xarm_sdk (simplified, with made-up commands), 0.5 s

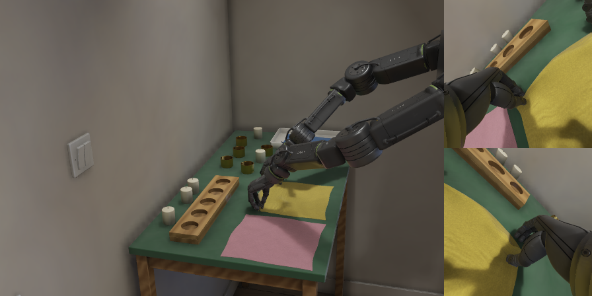R 637 -83 13, 2 0 -100, 100 -1 2, 36, tips 11 14 104, 18 62 105, 3 62 105, -11 62 102, -23 64 92. L 638 110 14, 1 0 -100, -100 1 -1, 0, tips 12 -31 106, 18 -42 105, 2 -41 107, -11 -38 102, -23 -40 92. Base. Camera 262 1504 749, 31 -88 -35, -95 -32 -5
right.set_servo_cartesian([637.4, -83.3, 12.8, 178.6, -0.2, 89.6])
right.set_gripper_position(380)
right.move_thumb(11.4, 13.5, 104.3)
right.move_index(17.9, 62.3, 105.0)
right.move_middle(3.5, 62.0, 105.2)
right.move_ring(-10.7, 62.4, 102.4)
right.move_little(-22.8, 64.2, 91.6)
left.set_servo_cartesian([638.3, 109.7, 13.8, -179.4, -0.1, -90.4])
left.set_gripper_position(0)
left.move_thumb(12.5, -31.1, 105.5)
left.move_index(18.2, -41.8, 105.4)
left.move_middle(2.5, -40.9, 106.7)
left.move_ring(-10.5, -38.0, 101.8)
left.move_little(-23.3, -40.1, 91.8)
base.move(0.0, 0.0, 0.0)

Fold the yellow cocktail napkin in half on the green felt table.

right.set_servo_cartesian([632.6, -83.7, 10.9, 178.8, 0.0, 90.1])
right.set_gripper_position(224)
right.move_thumb(12.3, 19.7, 104.3)
right.move_index(17.8, 54.5, 105.0)
right.move_middle(3.5, 52.2, 105.2)
right.move_ring(-10.7, 51.4, 102.4)
right.move_little(-22.9, 54.3, 91.7)
left.set_servo_cartesian([637.7, 110.2, 10.3, -179.6, 0.0, -90.4])
left.move_thumb(17.2, -67.5, 85.6)
left.move_index(15.1, -22.4, 95.6)
left.move_middle(4.7, -28.7, 99.9)
left.move_ring(-10.5, -38.4, 101.7)
left.move_little(-23.1, -40.4, 91.8)
